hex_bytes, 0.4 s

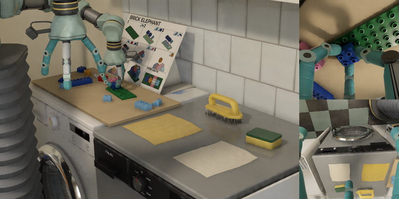R -203 346 1178, 0 100 0, -4 0 100, 142, tips 0 -82 147, 71 41 147, -71 41 147. L -158 619 1945, -2 100 5, 47 6 -88, 27, tips 0 19 144, 21 -12 145, -19 -11 145. Base. Camera 664, -1 34 94, 100 3 0

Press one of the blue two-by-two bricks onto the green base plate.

7FF7FC8028008008000008008008008008008008008008008047F98237FE7FF7F2EA480080D805800800800800800800800800800
